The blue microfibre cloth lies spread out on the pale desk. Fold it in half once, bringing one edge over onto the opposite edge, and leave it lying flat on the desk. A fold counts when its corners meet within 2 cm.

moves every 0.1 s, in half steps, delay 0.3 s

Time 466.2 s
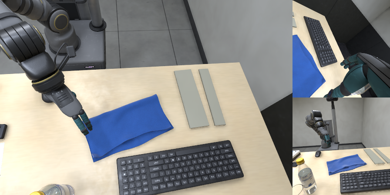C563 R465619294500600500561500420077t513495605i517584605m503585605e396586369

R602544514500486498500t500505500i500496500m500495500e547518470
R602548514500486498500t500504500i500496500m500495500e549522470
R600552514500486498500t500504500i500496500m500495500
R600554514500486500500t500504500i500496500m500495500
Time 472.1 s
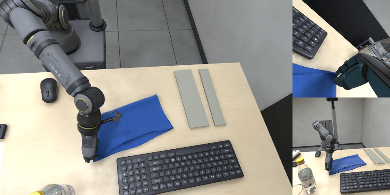C563 R467663277500600500482500402004t513531604i517548605m503547605e420594358

R496518490
R498516492
R498512494
hold
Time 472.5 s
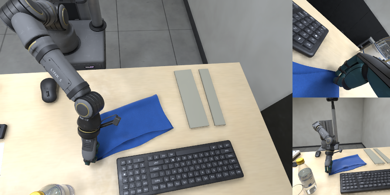C563 R467667275500600500482500402004t513531604i517548605m503547605e420596357

hold
Ri501500500
hold
hold
R502486500t500493500i500508500m500508500
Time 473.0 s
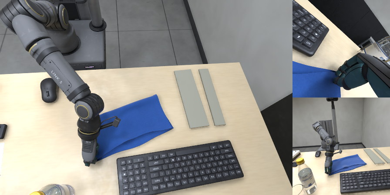C563 R467668275500600500482500402004t513531604i518547605m503547605e420597356

R502468504t500486501i500515500m500515500e490482512
R507446516t500478500i500523499m500518500
R511434532t500481500i500518500m500517500
R520426559t500483499i500515500m500516500
R525424581t500485500i500514500m500516500
R530432601t500484499i500515500m500517500
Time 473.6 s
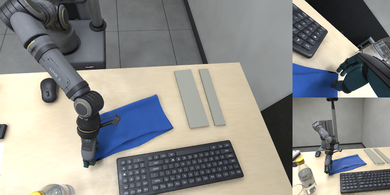C563 R467664276500600500482500402030t513519605i518561605m503560605e419595357

R536440613t500487499i500512499m500514500
R540450621i500507499
R540456625
R540464627
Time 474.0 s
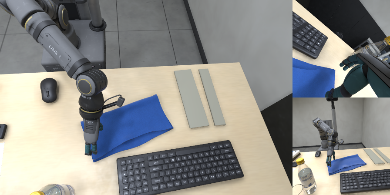C563 R471652288500600499482499402072t513498604i518582605m503581605e418586366

R540468627
R540474627
R540476625
R538480617
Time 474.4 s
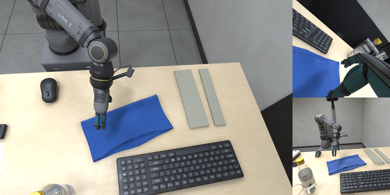C563 R477644308500600499482499402081t513490603i518589604m503589605e419578380

R534484605
R527488587
R522492567
R513496540
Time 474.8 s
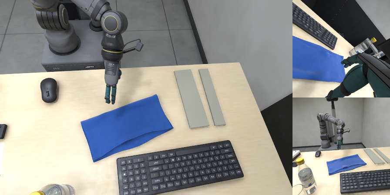C563 R484639329500600499482499402081t513490603i518589604m503590605e421573394

hold
hold
hold
hold
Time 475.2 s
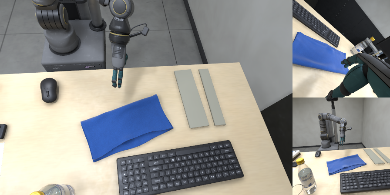C563 R488637342500600499482500402081t513490603i518589604m503590605e421572401

hold
hold
hold
hold
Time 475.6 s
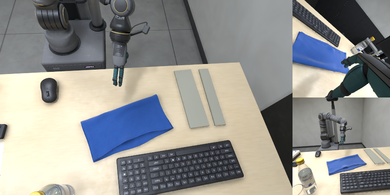C563 R488637343500600500482500402081t513490603i518589604m503590605e421572401

hold
hold
hold
hold
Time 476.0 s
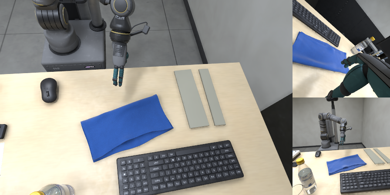C563 R488637343500600500482500402081t513490603i518589604m503590605e421572401

done
